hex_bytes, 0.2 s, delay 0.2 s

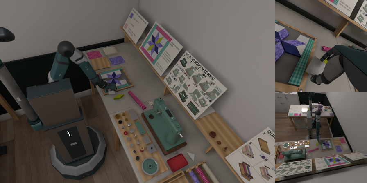R -153 1183 1031, -3 98 21, 99 -1 17, 34, tips 15 13 125, 15 81 126, 6 44 68. Base. Camera 1247, 5 75 66, 100 -7 0

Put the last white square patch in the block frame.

98F7F08638407CD6D6CC3800800800800800800800800800800800800
